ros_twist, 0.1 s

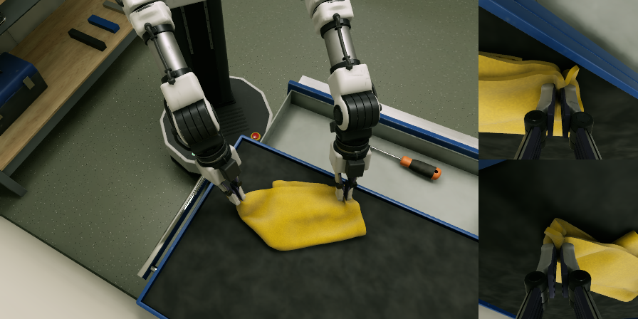R 768 -70 1021, 33 19 -93, -49 87 0, 4. L 821 165 986, 34 -7 -94, 20 98 -1, 5. Camera 1087 -117 1766, -47 9 -88, 28 96 -5

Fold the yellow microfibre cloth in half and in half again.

right_twist: {linear: {x: 0.001, y: 0.000, z: 0.020}, angular: {x: 0.00, y: 0.00, z: 0.00}}
right_gripper: {position: 0.000}
left_twist: {linear: {x: 0.000, y: -0.002, z: 0.073}, angular: {x: 0.00, y: 0.00, z: 0.00}}
left_gripper: {position: 0.004}
